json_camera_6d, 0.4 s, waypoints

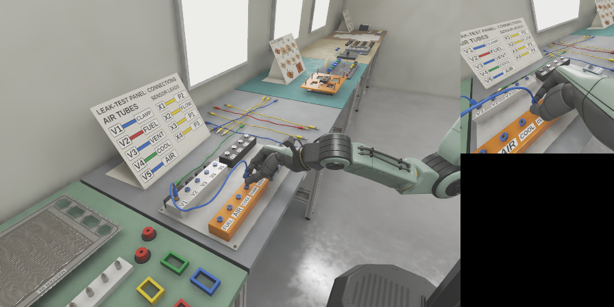R 56 71 756, -69 65 30, -11 -51 85, 0, tips 20 44 148, 22 69 150, 8 54 75, -14 52 68. Base. Camera 1410, -2 -84 -55
{"arm": {"position": [0.056, 0.071, 0.756], "rotation": [-0.711, -0.558, -0.427, -0.110, -0.512, 0.852], "gripper": 0.000, "thumb": [0.020, 0.044, 0.148], "index": [0.022, 0.069, 0.150], "middle": [0.008, 0.054, 0.075], "ring": [-0.014, 0.052, 0.068]}, "base": [0.000, 0.000, 0.000]}

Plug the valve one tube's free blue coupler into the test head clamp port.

{"arm": {"position": [0.056, 0.078, 0.762], "rotation": [-0.711, -0.559, -0.427, -0.110, -0.511, 0.852], "gripper": 0.000, "thumb": [0.025, 0.070, 0.137], "index": [0.026, 0.044, 0.139], "middle": [0.008, 0.054, 0.075], "ring": [-0.014, 0.052, 0.068]}, "base": [0.000, 0.000, 0.000]}
